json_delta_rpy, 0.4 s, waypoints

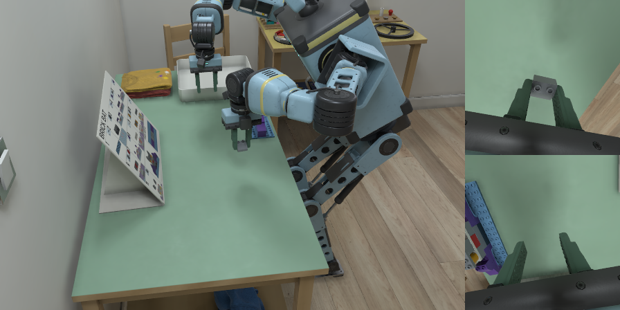R 482 -19 158, -1 1 -100, 100 2 -1, 49. L 403 314 127, 1 1 -100, -99 -17 -1, 30. Base. Camera 559 1457 893, -9 -81 -57, -99 12 -1

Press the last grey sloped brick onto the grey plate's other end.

{"right": {"position": {"x": 17.0, "y": -0.3, "z": 1.0}, "rotation": {"roll": -0.1, "pitch": -0.5, "yaw": 0.0}}, "left": {"position": {"x": -31.3, "y": -114.2, "z": 20.5}, "rotation": {"roll": -0.2, "pitch": 0.1, "yaw": -2.4}, "grip": 0.00}, "base": {"forward": 0.0, "left": 0.1, "turn_left": 0.0}}
